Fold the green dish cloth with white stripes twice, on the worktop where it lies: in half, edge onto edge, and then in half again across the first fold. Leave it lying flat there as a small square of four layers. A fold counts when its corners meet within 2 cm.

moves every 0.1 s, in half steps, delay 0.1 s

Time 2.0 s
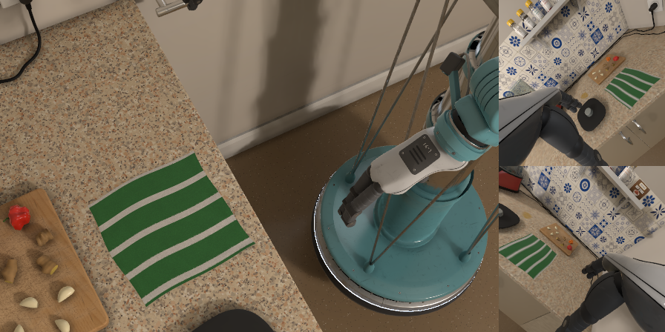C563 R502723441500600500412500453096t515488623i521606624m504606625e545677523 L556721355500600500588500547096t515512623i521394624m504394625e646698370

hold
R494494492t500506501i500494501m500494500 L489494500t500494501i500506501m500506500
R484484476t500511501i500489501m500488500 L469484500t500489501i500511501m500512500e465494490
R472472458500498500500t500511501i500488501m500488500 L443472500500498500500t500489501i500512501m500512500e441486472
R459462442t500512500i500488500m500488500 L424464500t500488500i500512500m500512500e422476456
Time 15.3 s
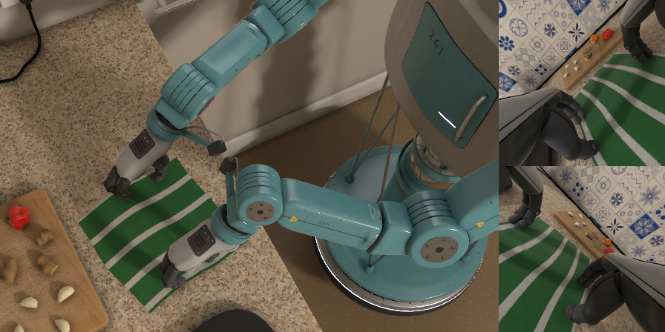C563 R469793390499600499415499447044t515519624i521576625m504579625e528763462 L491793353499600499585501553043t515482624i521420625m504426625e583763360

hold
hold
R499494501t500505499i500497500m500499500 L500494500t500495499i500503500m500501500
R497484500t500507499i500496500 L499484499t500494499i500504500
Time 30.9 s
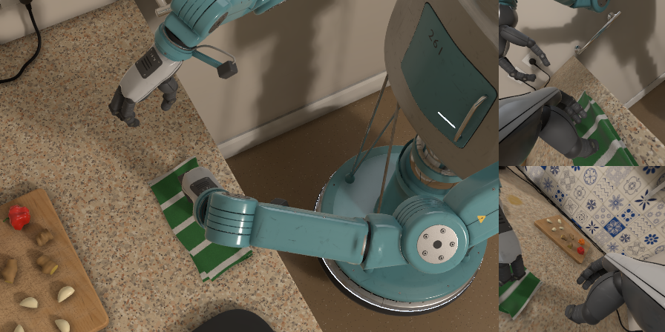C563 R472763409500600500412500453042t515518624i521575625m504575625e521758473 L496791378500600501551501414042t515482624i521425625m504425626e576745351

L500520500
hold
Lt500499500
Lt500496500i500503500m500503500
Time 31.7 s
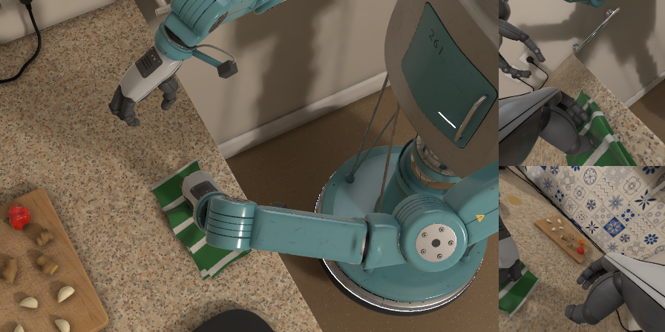C563 R472763409500600500412500453042t515518624i521575625m504575625e520758473 L496793378499600500551501414025t515474625i521434625m504435625e576745352

Lt501489498i500506499m500503499
Li500507499
Lt501492498
Lt500495499i500504499m500503500
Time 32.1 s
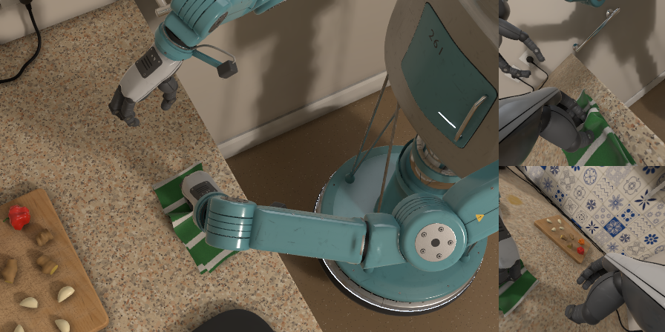C563 R472763409500600500412500453042t515518624i521575625m504575625e520758473 L496793378499600501551501414011t516464622i521439624m504438624e576745352

hold
hold
Lt500498500i500502500m500501500
Lm500501500
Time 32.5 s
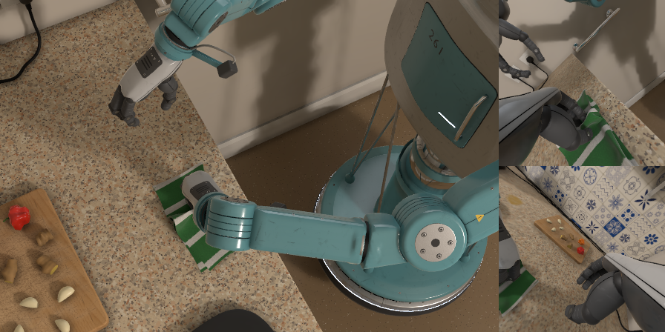C563 R472763409500600500412500453042t515518624i521575625m504575625e521758473 L496793378499600501551501414007t516462622i521442624m504440624e576746352

Lt500498500i500502500m500501500
Lt501493498i499505499m500503500
Lt501491497i499506498m500504499
Li499506498
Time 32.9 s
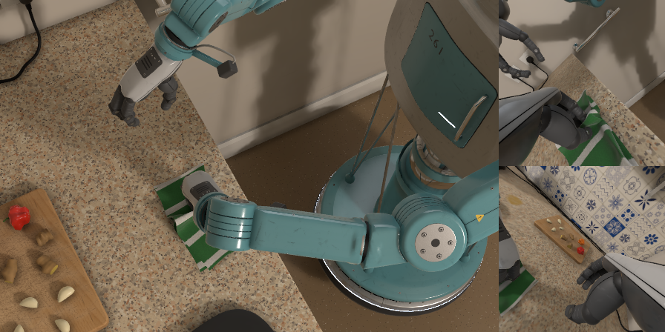C563 R472763409500600500412500453042t515518624i521575625m504575625e521758473 L496793378499600501551501414001t516460622i521444624m504443624e576746352

Lt501492497m500503499
hold
hold
hold
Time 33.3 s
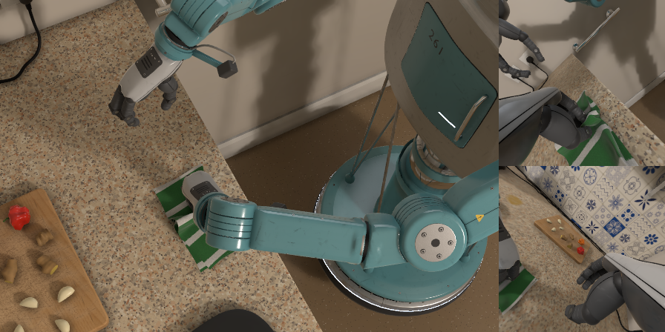C563 R472763409500600500412500453042t515518624i521575625m504575625e521758473 L496793378499600501551501414001t516459622i520444624m504444623e576746352

L500490500500500500500i500506498
L497474503503500503500
L492448511513500507500
L489428523523500511500
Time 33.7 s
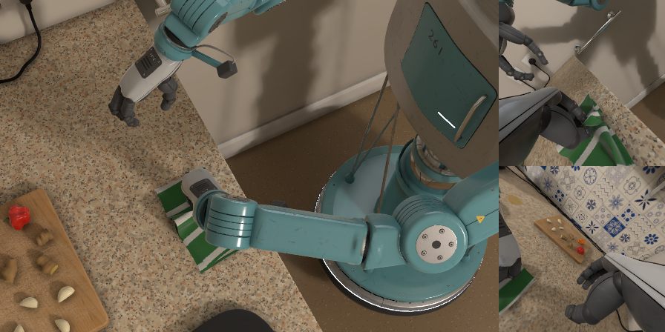C563 R472763409500600500412500453042t515518624i521575625m504575625e520758473 L495788379497600505551506414000t516459622i521444624m504444623e576745351

L482420533531500517500
L479424538534500520500
L479440538533500518500
L482458533528500517500m500502500
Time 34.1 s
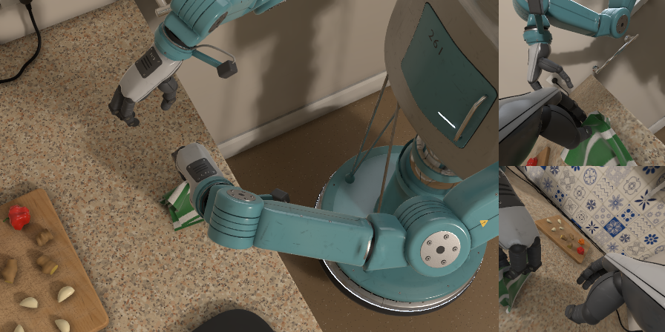C563 R472763409500600500412500453042t515518624i521575625m504575625e520758473 L490772387484595526549531418000t516459622i521444624m504444623e576745351

L489480517518500510500
L494494506
L499500501501500501500i500507498
Lm500502499
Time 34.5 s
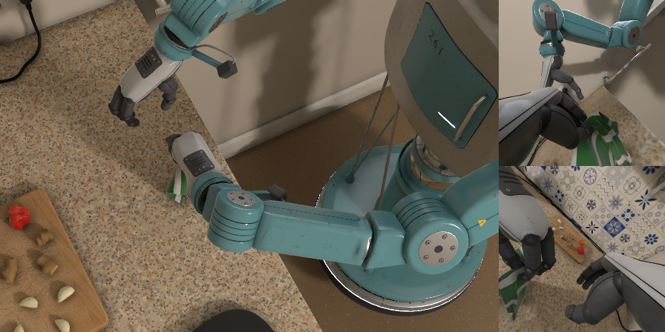C563 R472763409500600500412500453042t515518624i521575625m504575625e520758473 L488769390480592534547540421000t516459622i521444624m504444624e576746352

hold
Lt500491498m500503499
Lt500491497
hold
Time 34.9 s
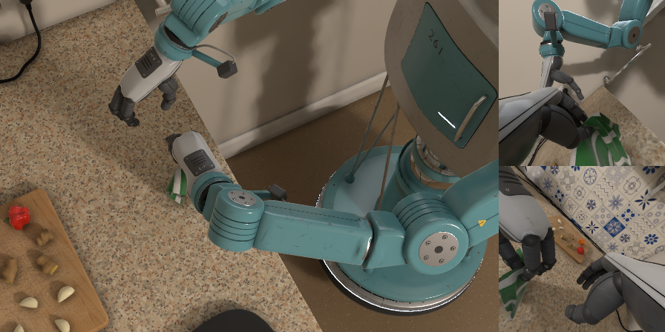C563 R472763409500600500412500453042t515518624i521575625m504575625e521758473 L488769390479592534547540421000t516459622i521444624m504445624e576746352

Lt500491497i499508497m501503499
hold
hold
hold
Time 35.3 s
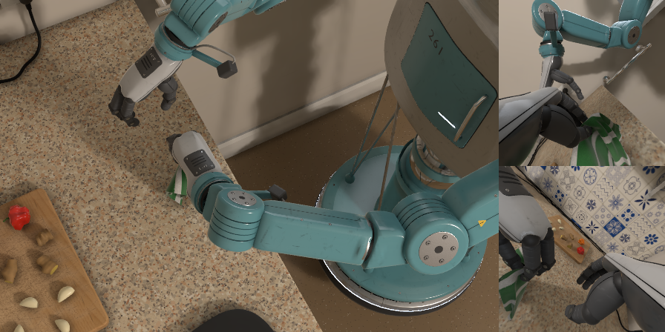C563 R472763409500600500412500453042t515518624i521575625m504575625e520758473 L488769390479592534547540421000t516459623i520444624m505445624e576746352

L508504486513500507500t501490496i500509497
L518508470524500513500
R501500499 L528512449525500514500
L534516441520500511500m500504499e542534466
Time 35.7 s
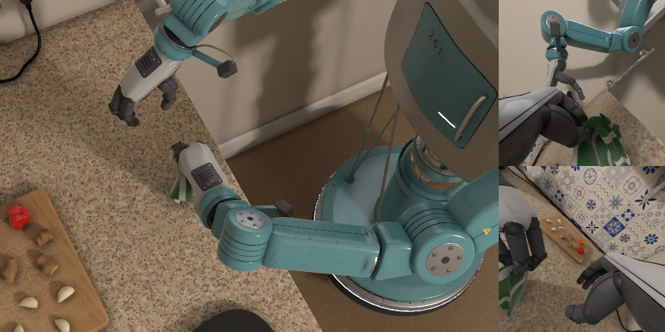C563 R472763409500600500412500453042t515518624i521575625m504575625e521758473 L492770385473585545544552427000t516459623i521444625m505445624e582753349

L538524433511500506500
L540532432
L538542433
L535550439
